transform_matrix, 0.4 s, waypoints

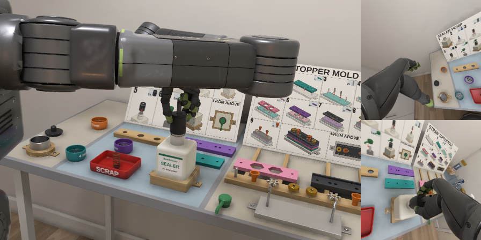R 360 -406 183, 1 0 -100, 57 -82 1, 32, tips 14 23 124, 24 69 125, 5 71 125, -10 43 56, -22 42 51. L 498 -81 471, 0 0 -100, -100 0 0, 96, tips 15 12 123, 21 -106 124, 4 -106 125, -13 -107 122, -28 -104 102. Camera -523 -413 516, 93 0 -36, 2 -100 5
right matrix: 0.819 0.573 0.012 0.360 0.573 -0.819 0.001 -0.406 0.010 0.006 -1.000 0.183; gripper: 0.032; thumb: 0.014 0.023 0.124; index: 0.024 0.069 0.125; middle: 0.005 0.071 0.125; ring: -0.010 0.043 0.056; little: -0.022 0.042 0.051
left matrix: 0.000 -1.000 -0.004 0.498 -1.000 0.000 0.004 -0.081 -0.004 0.004 -1.000 0.471; gripper: 0.096; thumb: 0.015 0.012 0.123; index: 0.021 -0.106 0.124; middle: 0.004 -0.106 0.125; ring: -0.013 -0.107 0.122; little: -0.028 -0.104 0.102

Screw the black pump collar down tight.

right matrix: 0.817 0.576 0.000 0.360 0.576 -0.817 -0.008 -0.406 -0.005 0.006 -1.000 0.182; gripper: 0.036; thumb: 0.014 0.020 0.124; index: 0.024 0.071 0.125; middle: 0.005 0.074 0.125; ring: -0.010 0.044 0.055; little: -0.021 0.042 0.051
left matrix: 0.001 -1.000 -0.002 0.498 -1.000 -0.001 0.001 -0.081 -0.001 0.002 -1.000 0.471
